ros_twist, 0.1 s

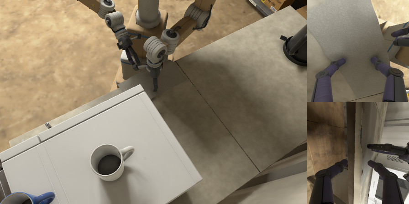R 270 15 886, 63 62 -47, 33 33 88, 50, tips 0 -34 146, 0 33 147. L 336 108 898, 0 1 -100, -91 -42 0, 63, tips 0 41 146, 0 -39 147. Camera 892 197 1837, -43 -6 -90, -24 97 5

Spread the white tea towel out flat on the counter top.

right_twist: {linear: {x: 0.000, y: 0.000, z: 0.000}, angular: {x: 0.00, y: 0.00, z: 0.00}}
right_gripper: {position: 0.051}
right_thumb: {thumb_x: 0.000, thumb_y: 0.000, thumb_z: 0.000}
right_index: {index_x: 0.000, index_y: 0.000, index_z: 0.000}
left_twist: {linear: {x: 0.009, y: 0.006, z: 0.083}, angular: {x: 0.03, y: -0.06, z: -0.27}}
left_gripper: {position: 0.063}
left_thumb: {thumb_x: 0.000, thumb_y: 0.000, thumb_z: 0.000}
left_index: {index_x: 0.000, index_y: 0.000, index_z: 0.000}
